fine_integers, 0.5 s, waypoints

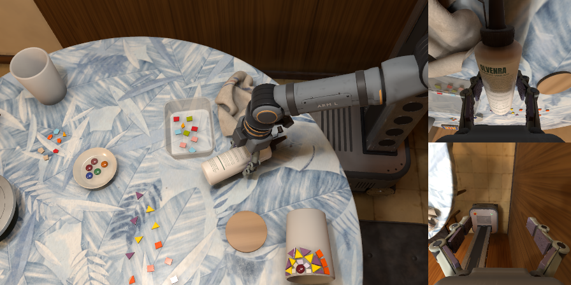R 532 -215 1015, 0 0 -100, 0 -100 0, 106. L 401 405 800, 22 13 -97, -51 86 0, 59. Camera 367 814 1742, 10 -43 -90, -99 -10 -6
53228,-21543,101521,31394,1,-42,10595,40110,40511,80022,-7708,27835,979,5933

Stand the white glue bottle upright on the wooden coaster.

53177,-21563,101547,31400,-3,-9,10600,39195,43913,91415,-1424,30519,5646,5156
